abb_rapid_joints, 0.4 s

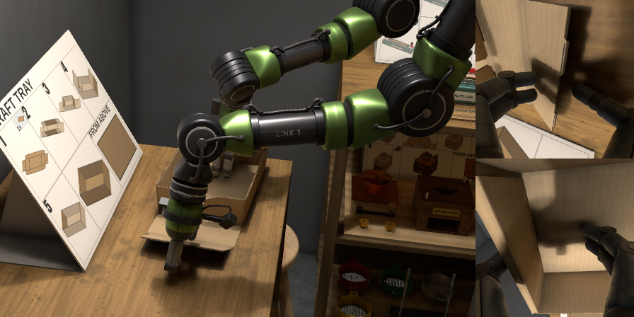R joints -33 25 54 -35 -102 -50, 530 -15 841, 8 -3 -100, 10 99 -2, 78, tips 0 -49 146, 12 43 146, -12 48 146. L joints 12 16 68 -17 -72 -102, 573 305 833, 10 -37 -92, 11 93 -36, 40, tips 0 29 129, 12 -28 130, -12 -28 130. Torso joints 743. Camera 404 1418 1642, 6 -87 -48, -99 -10 6
T_ROB_R: MoveAbsJ [-32.8,25.2,54.0,-34.8,-102.3,-50.2], vmax, fine, tool0;
T_ROB_R: g_MoveTo 77.7;
T_ROB_R: Set_thumb [0.0,-49.1,145.7];
T_ROB_R: Set_index [11.5,43.2,145.9];
T_ROB_R: Set_middle [-11.5,48.2,146.5];
T_ROB_L: MoveAbsJ [12.4,15.9,68.4,-16.6,-72.5,-101.9], vmax, fine, tool0;
T_ROB_L: g_MoveTo 40.1;
T_ROB_L: Set_thumb [0.0,29.3,129.2];
T_ROB_L: Set_index [11.5,-27.9,130.5];
T_ROB_L: Set_middle [-11.5,-27.8,130.5];
Set_torso [743.0];

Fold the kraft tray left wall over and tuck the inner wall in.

T_ROB_R: MoveAbsJ [-33.7,27.5,47.1,-36.2,-100.8,-46.1], vmax, fine, tool0;
T_ROB_R: g_MoveTo 90.2;
T_ROB_R: Set_thumb [0.0,-48.2,145.3];
T_ROB_R: Set_index [11.5,68.2,145.9];
T_ROB_R: Set_middle [-11.5,48.1,146.5];
T_ROB_L: MoveAbsJ [8.6,14.2,70.5,-17.8,-74.4,-97.8], vmax, fine, tool0;
T_ROB_L: Set_thumb [0.0,29.7,129.3];
T_ROB_L: Set_index [11.5,-28.0,130.8];
T_ROB_L: Set_middle [-11.5,-28.0,131.1];
Set_torso [741.7];
